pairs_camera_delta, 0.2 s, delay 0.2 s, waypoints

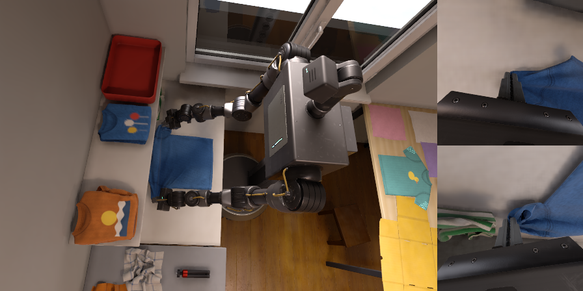R -326 -126 1493, -72 25 65, 23 97 -11, 4. L -342 292 1341, -72 17 67, 11 -93 35, 3. Base. Camera 1434, 14 -33 -93

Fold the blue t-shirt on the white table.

R: position x=-1 y=+4 z=+7 rotation rx=+0.0 ry=+2.1 rz=-0.8 grip=-4 | L: position x=+0 y=+2 z=+7 rotation rx=-0.3 ry=+1.2 rz=-0.4 grip=-3 | base forward=+0 left=+0 turn_left=+0.0
